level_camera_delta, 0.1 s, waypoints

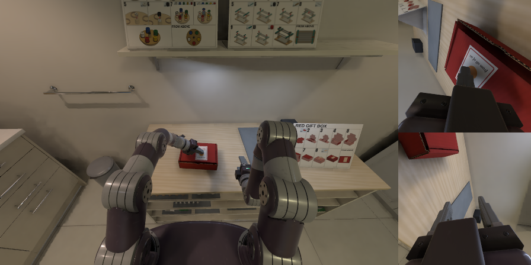R 228 627 407, 7 37 92, 2 -93 37, 60. L 15 690 537, 73 67 14, -65 75 -13, 0. Base. Camera 792, 0 69 72, 100 0 0

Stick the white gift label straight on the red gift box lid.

R500500498500500500500 L498504476500500498500
